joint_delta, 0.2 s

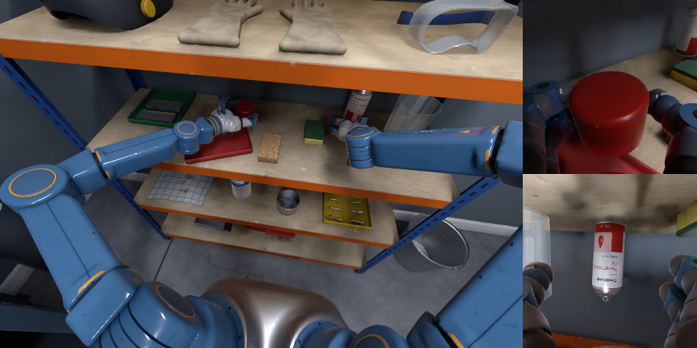R joints 25 35 39 117 -138 50 26, 611 -184 90, 88 -15 -46, 16 99 -1, 101, tips 0 -62 116, 15 61 117, -16 61 118. L joints 62 66 72 107 -5 -8 11, 635 171 89, 83 -53 -15, -54 -84 1, 58, tips 0 41 115, 15 -40 117, -16 -40 117. Torso joints 4. Camera 54 13 533, 60 10 -79, 17 -99 0

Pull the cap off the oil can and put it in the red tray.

R499493502510505504503501t500499500i500501501m500500500 L568498507519489516493485t500480494i500518495m500518495
